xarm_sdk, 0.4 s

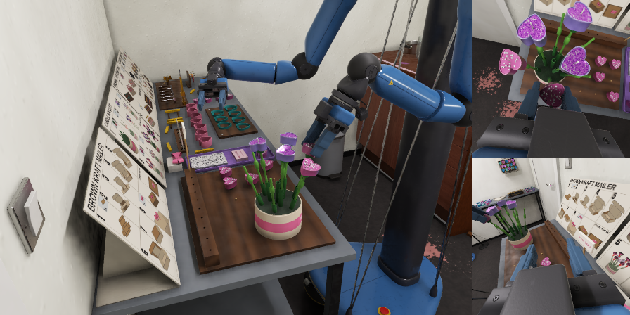R 594 -235 260, 42 86 -29, 90 -44 0, 57. L 445 140 237, 55 -7 -83, -12 -99 1, 42. Base. Camera 898 829 660, -30 -83 -48, -93 37 -6
right.set_servo_cartesian([593.8, -235.0, 259.7, -179.4, -73.1, 63.2])
right.set_gripper_position(515)
left.set_servo_cartesian([444.9, 140.2, 236.7, 179.4, -33.6, -6.6])
left.set_gripper_position(377)
base.move(0.0, 0.0, 0.0)

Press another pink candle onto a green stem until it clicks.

right.set_servo_cartesian([593.5, -235.0, 259.9, -179.4, -73.1, 63.3])
left.set_servo_cartesian([444.6, 140.2, 238.4, 179.8, -33.7, -6.8])
left.set_gripper_position(287)
base.move(-0.2, 0.0, 0.0)
